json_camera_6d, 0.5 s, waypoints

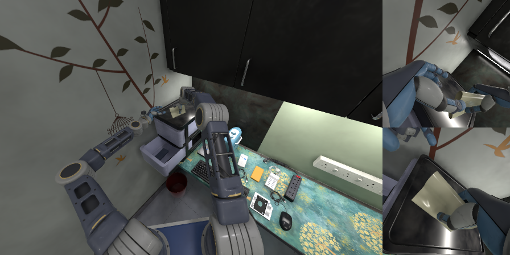R -83 -111 920, 0 76 65, -48 -57 67, 0, tips 13 37 102, 17 48 104, 3 47 104, -11 45 103. L -194 -119 854, 90 -29 33, 44 59 -68, 39, tips 13 -4 104, 13 -75 105, 5 -36 63, -8 -34 56. Camera 999, 0 -76 -65
{"right": {"position": [-0.083, -0.111, 0.920], "rotation": [-0.878, 0.311, -0.364, -0.478, -0.569, 0.669], "gripper": 0.000, "thumb": [0.013, 0.037, 0.102], "index": [0.017, 0.048, 0.104], "middle": [0.003, 0.047, 0.104], "ring": [-0.011, 0.045, 0.103]}, "left": {"position": [-0.194, -0.119, 0.854], "rotation": [0.001, -0.758, -0.652, 0.440, 0.586, -0.680], "gripper": 0.039, "thumb": [0.013, -0.004, 0.104], "index": [0.013, -0.075, 0.105], "middle": [0.005, -0.036, 0.063], "ring": [-0.008, -0.034, 0.056]}}

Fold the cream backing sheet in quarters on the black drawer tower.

{"right": {"position": [-0.082, -0.113, 0.918], "rotation": [-0.892, 0.294, -0.343, -0.452, -0.577, 0.680], "gripper": 0.000, "thumb": [0.014, 0.044, 0.100], "index": [0.017, 0.042, 0.102], "middle": [0.004, 0.045, 0.103], "ring": [-0.011, 0.044, 0.102]}, "left": {"position": [-0.193, -0.119, 0.854], "rotation": [-0.008, -0.764, -0.645, 0.440, 0.576, -0.689], "gripper": 0.039, "thumb": [0.012, -0.004, 0.104], "index": [0.013, -0.075, 0.105], "middle": [0.005, -0.036, 0.063], "ring": [-0.008, -0.034, 0.056]}}
